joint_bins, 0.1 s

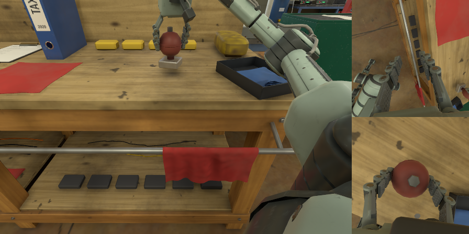R joints 88 66 -54 88 68 -107 40, 596 -498 963, 37 -20 -91, -48 -88 0, 78. L joints 134 26 -116 69 -50 80 -98, 652 102 1047, 24 -24 -94, 66 -67 34, 44. Torso joints 230. Camera 131 -63 1107, 58 -58 -58, -70 -71 0

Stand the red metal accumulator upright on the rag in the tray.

129 128 128 128 128 127 128 142 128 128 128 128 128 128 128 97 128
